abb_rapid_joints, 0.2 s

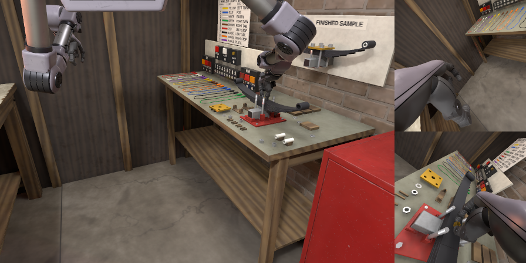R joints -20 51 91 52 -30 -15, 396 -560 976, 8 -13 -99, 98 21 6, 1, tips 15 34 123, 21 56 125, 5 44 63, -12 42 56, -27 39 52. L joints 1 10 129 8 -92 6, 441 300 1143, 0 0 -100, -100 1 0, 38, tips 15 -10 115, 24 -82 117, 5 -43 74, -11 -40 66, -27 -38 59. Torso joints 758. Base. Camera -801 -149 1353, 91 -6 -41, -7 -100 -1
T_ROB_R: MoveAbsJ [-20.0,51.0,91.2,52.2,-29.8,-14.6], vmax, fine, tool0;
T_ROB_R: g_MoveTo 0.7;
T_ROB_R: Set_thumb [15.0,34.5,123.2];
T_ROB_R: Set_index [21.2,56.0,124.9];
T_ROB_R: Set_middle [5.0,44.5,63.1];
T_ROB_R: Set_ring [-11.6,41.6,56.3];
T_ROB_R: Set_little [-27.5,39.0,51.5];
T_ROB_L: MoveAbsJ [0.7,10.1,129.2,8.3,-92.5,6.1], vmax, fine, tool0;
T_ROB_L: g_MoveTo 37.9;
T_ROB_L: Set_thumb [15.5,-10.0,114.9];
T_ROB_L: Set_index [24.0,-82.4,116.7];
T_ROB_L: Set_middle [5.0,-43.3,73.9];
T_ROB_L: Set_ring [-11.3,-40.1,65.9];
T_ROB_L: Set_little [-27.1,-37.9,59.0];
Set_torso [757.6];
Set_base [0.0,0.0,0.0];

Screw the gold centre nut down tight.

T_ROB_R: MoveAbsJ [-19.8,44.1,92.6,21.3,-34.4,20.0], vmax, fine, tool0;
T_ROB_R: g_MoveTo 0.2;
T_ROB_R: Set_thumb [18.9,50.5,117.7];
T_ROB_R: Set_index [19.2,38.3,117.0];
T_ROB_R: Set_middle [5.0,44.9,62.6];
T_ROB_R: Set_ring [-11.6,42.8,55.7];
T_ROB_R: Set_little [-27.4,39.6,51.0];
T_ROB_L: g_MoveTo 37.6;
T_ROB_L: Set_thumb [15.5,-9.9,114.9];
T_ROB_L: Set_index [23.7,-82.4,116.7];
T_ROB_L: Set_middle [5.0,-43.1,74.0];
T_ROB_L: Set_ring [-11.4,-40.0,65.9];
T_ROB_L: Set_little [-27.4,-37.8,58.8];
Set_base [0.1,-0.1,0.0];
